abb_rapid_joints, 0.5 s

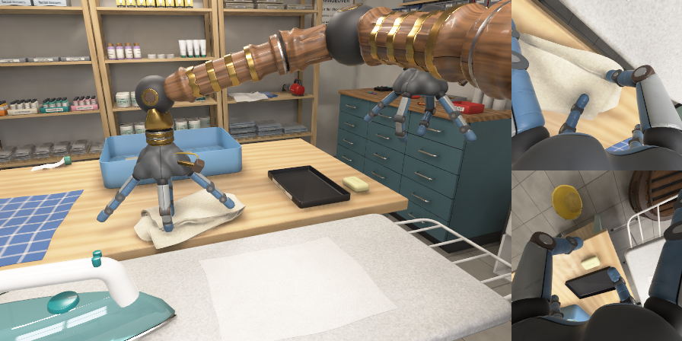R joints 33 98 -89 101 98 -89 -43, 677 -82 183, 0 0 -100, -34 94 0, 75, tips 0 -47 179, 146 0 157, 0 47 179, -146 0 157. L joints -7 96 108 82 -101 -74 -79, 683 594 43, -4 1 -100, -99 12 4, 54, tips 0 37 179, 146 0 157, 0 -37 179, -146 0 158. Torso joints 303. Camera -67 622 424, 89 -29 -35, -32 -95 -2
T_ROB_R: MoveAbsJ [33.1,98.4,-89.0,100.5,98.2,-89.2,-42.5], vmax, fine, tool0;
T_ROB_R: g_MoveTo 75.2;
T_ROB_R: Set_thumb [0.0,-47.3,178.8];
T_ROB_R: Set_index [146.1,-0.1,157.5];
T_ROB_R: Set_middle [-0.1,47.5,178.9];
T_ROB_R: Set_ring [-146.1,0.0,157.1];
T_ROB_L: MoveAbsJ [-7.1,96.4,107.5,81.8,-101.0,-74.0,-79.0], vmax, fine, tool0;
T_ROB_L: g_MoveTo 54.4;
T_ROB_L: Set_thumb [0.0,37.4,179.2];
T_ROB_L: Set_index [146.1,-0.1,157.3];
T_ROB_L: Set_middle [0.0,-36.6,178.7];
T_ROB_L: Set_ring [-146.0,0.1,157.6];
Set_torso [303.4];

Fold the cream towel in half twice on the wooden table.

T_ROB_R: g_MoveTo 75.3;
T_ROB_R: Set_thumb [0.0,-47.4,178.8];
T_ROB_R: Set_index [145.8,-0.1,158.3];
T_ROB_R: Set_middle [-0.2,47.6,178.8];
T_ROB_R: Set_ring [-146.0,0.0,157.0];
T_ROB_L: MoveAbsJ [-6.7,95.6,107.0,79.5,-102.5,-75.4,-76.9], vmax, fine, tool0;
T_ROB_L: g_MoveTo 48.4;
T_ROB_L: Set_thumb [0.0,32.2,178.0];
T_ROB_L: Set_index [145.9,-0.1,157.9];
T_ROB_L: Set_middle [0.0,-33.4,177.4];
T_ROB_L: Set_ring [-146.0,0.1,157.8];
